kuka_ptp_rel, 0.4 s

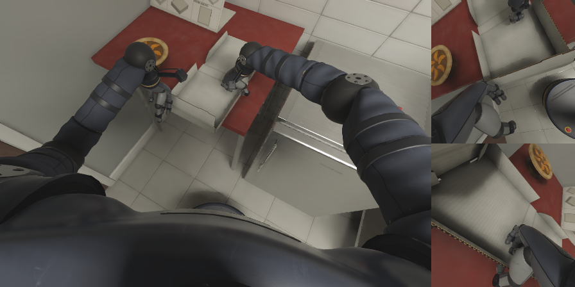R joints 70 -1 -100 41 83 -50 -23, 617 16 867, 0 -36 -93, 40 86 -33, 27, tips 16 17 106, 17 74 105, 6 44 74, -10 40 66, -21 39 60. L joints 22 34 -24 105 38 -108 27, 427 259 931, -55 6 -83, -83 0 55, 48, tips 19 -15 125, 23 -78 125, 2 -77 125, -18 -136 106, -21 -39 59. Torso joints 810. Base. Head 11 66. Camera 98 9 1499, 41 8 -91, 18 -98 0

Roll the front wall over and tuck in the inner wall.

R: PTP_REL {A1 -0.24, A2 -0.54, A3 0.31, A4 -1.42, A5 0.40, A6 0.04, A7 -1.11}
R: GRIP(37.1)
L: PTP_REL {A1 7.67, A2 0.01, A3 -5.35, A4 -7.41, A5 6.40, A6 -1.05, A7 1.70}
L: GRIP(47.7)
L: SET_middle({middle_x 3.7, middle_y 1.0, middle_z 2.1})
L: SET_ring({ring_x 6.1, ring_y -1.1, ring_z -2.2})
SET_torso({t1 -1.3})
